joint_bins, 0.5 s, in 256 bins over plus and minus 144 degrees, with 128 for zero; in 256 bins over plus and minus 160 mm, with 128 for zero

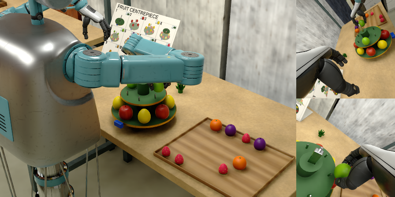R joints 84 36 -93 123 44 -97 104, 444 -136 1047, -1 0 -100, 95 -31 -1, 37, tips 15 19 124, 22 72 125, 4 71 125. L joints 62 57 -42 108 90 -78 -16, 459 237 1142, 0 0 -100, -53 85 0, 70, tips 15 -4 125, 21 -89 125, 4 -90 126. Torso joints 406. Base. Camera -697 -1176 1897, 62 60 -51, 69 -73 -2

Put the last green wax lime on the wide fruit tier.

127 126 126 127 127 128 130 60 128 128 128 128 128 128 128 128 128 128 128 128 128 128 128 128 187 128 128 128 128 128 128 128 128 128 127 128 128 128
